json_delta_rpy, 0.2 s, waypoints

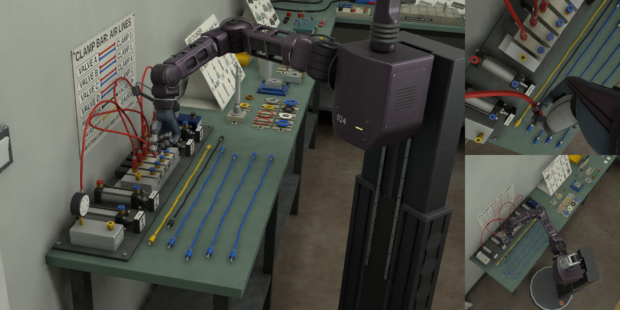R 462 -365 180, 61 52 -59, -53 -28 -80, 2, tips 14 29 103, 13 50 105, 5 38 52, -8 35 47, -17 32 45. Base. Camera 1131 990 924, -50 -74 -45, -84 55 3

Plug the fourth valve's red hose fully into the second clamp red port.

{"arm": {"position": {"x": 20.7, "y": -29.1, "z": 4.8}, "rotation": {"roll": -11.0, "pitch": -9.9, "yaw": 2.5}, "grip": 0.00, "thumb": {"thumb_x": 1.1, "thumb_y": 14.6, "thumb_z": -5.3}, "index": {"index_x": 3.2, "index_y": -17.0, "index_z": -7.0}, "middle": {"middle_x": 0.0, "middle_y": -0.5, "middle_z": 0.3}, "ring": {"ring_x": 0.0, "ring_y": -0.5, "ring_z": 0.2}, "little": {"little_x": 0.4, "little_y": 0.3, "little_z": 0.3}}}
